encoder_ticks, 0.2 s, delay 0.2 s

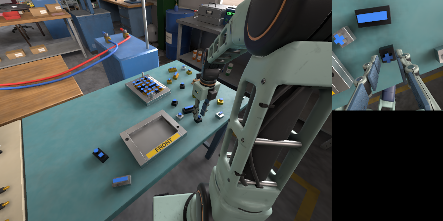R joints 10 13 0 115 0 53 -33, 433 -74 55, -1 0 -100, 38 -92 0, 33. Torso joints 255. Base. Camera 0 129 542, 69 -6 -72, -8 -100 0
2164,2198,2046,3351,2046,2651,1676,33,255,0,0,2048

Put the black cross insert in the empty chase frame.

2163,2203,2046,3362,2044,2633,1679,33,255,0,0,2048
